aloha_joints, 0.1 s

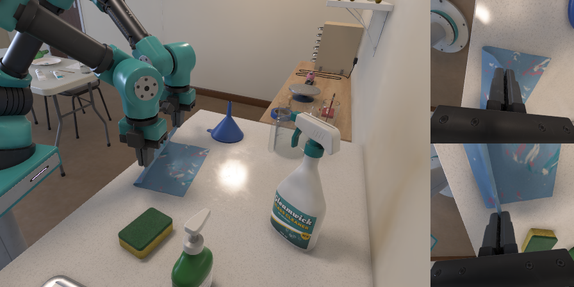R joints -30 40 100 -22 52 -40, 593 -4 996, 0 1 -100, 100 -9 0, 2. L joints -12 32 103 -25 52 -67, 612 209 997, 0 0 -100, 100 -9 0, 2. Camera 826 -530 1373, -11 86 -51, 99 16 5
[-0.210, 0.551, 1.803, -0.435, 0.910, -1.165, 0.03, -0.520, 0.695, 1.742, -0.380, 0.916, -0.692, 0.02]

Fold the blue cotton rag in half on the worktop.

[-0.202, 0.615, 1.711, -0.428, 0.935, -1.186, 0.00, -0.491, 0.746, 1.659, -0.380, 0.938, -0.729, 0.00]
